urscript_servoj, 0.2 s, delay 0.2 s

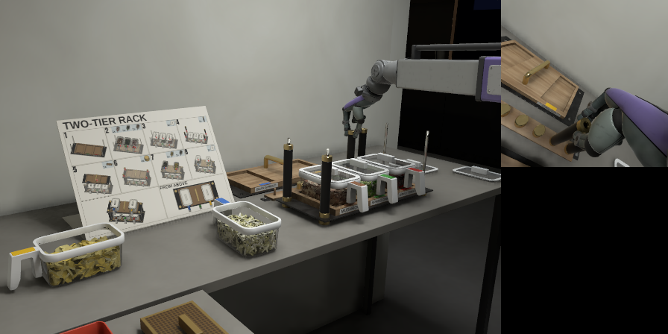R joints -9 88 271 7 -51 -12, 894 164 960, 0 0 -100, 95 31 0, 18, tips 15 31 122, 24 63 123, 6 64 123, -8 30 74, -17 31 65. Torso joints 692. Base. Camera -539 804 1274, 94 -20 -27, -21 -98 0
servoj([-0.1525, 1.5300, 0.271, 0.1268, -0.8915, -0.2135])
rq_move(205)
set_thumb([0.015, 0.031, 0.122])
set_index([0.024, 0.063, 0.123])
set_middle([0.006, 0.064, 0.123])
set_ring([-0.008, 0.030, 0.074])
set_little([-0.017, 0.031, 0.065])
set_torso([0.692])
set_base([0.000, 0.000, 0.0000])

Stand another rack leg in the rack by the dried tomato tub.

servoj([-0.1519, 1.5777, 0.269, 0.1190, -0.9386, -0.2014])
rq_move(247)
set_thumb([0.016, 0.041, 0.119])
set_index([0.023, 0.060, 0.122])
set_middle([0.006, 0.058, 0.121])
set_ring([-0.008, 0.028, 0.068])
set_little([-0.016, 0.031, 0.060])
